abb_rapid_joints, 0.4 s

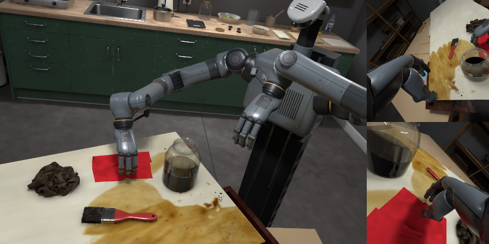R joints 28 54 -21 95 81 -70 -34, 606 -267 953, 1 1 -100, 53 85 2, 29, tips 17 24 124, 26 69 125, 6 70 124, -15 70 121. L joints 91 64 -57 122 -103 95 -101, 441 47 1188, -1 0 -100, -100 -5 1, 58, tips 17 -10 124, 27 -84 125, 6 -84 125, -16 -84 121. Torso joints 704. Camera 1177 342 1684, -69 -49 -53, -65 75 14
T_ROB_R: MoveAbsJ [28.5,53.6,-20.6,95.2,80.9,-70.1,-34.1], vmax, fine, tool0;
T_ROB_R: g_MoveTo 28.8;
T_ROB_R: Set_thumb [16.6,24.2,123.6];
T_ROB_R: Set_index [25.5,69.2,124.6];
T_ROB_R: Set_middle [5.6,69.7,124.4];
T_ROB_R: Set_ring [-14.6,69.7,121.1];
T_ROB_L: MoveAbsJ [91.0,64.5,-56.8,122.1,-103.4,94.7,-101.4], vmax, fine, tool0;
T_ROB_L: g_MoveTo 57.8;
T_ROB_L: Set_thumb [16.8,-9.6,123.7];
T_ROB_L: Set_index [26.9,-84.0,124.7];
T_ROB_L: Set_middle [5.6,-84.0,124.8];
T_ROB_L: Set_ring [-15.9,-83.9,120.8];
Set_torso [703.7];

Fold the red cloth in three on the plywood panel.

T_ROB_R: MoveAbsJ [28.5,53.4,-21.1,95.2,80.1,-69.7,-34.0], vmax, fine, tool0;
T_ROB_R: g_MoveTo 29.0;
T_ROB_R: Set_thumb [16.7,23.5,123.6];
T_ROB_R: Set_index [25.7,69.5,125.1];
T_ROB_R: Set_middle [5.6,69.9,125.0];
T_ROB_R: Set_ring [-15.1,69.7,121.1];
T_ROB_L: MoveAbsJ [90.9,64.5,-56.8,122.1,-103.3,94.7,-101.5], vmax, fine, tool0;
T_ROB_L: g_MoveTo 57.7;
T_ROB_L: Set_thumb [16.8,-9.4,123.5];
T_ROB_L: Set_index [26.6,-83.8,124.4];
T_ROB_L: Set_middle [5.6,-83.9,124.8];
T_ROB_L: Set_ring [-15.9,-83.2,120.7];
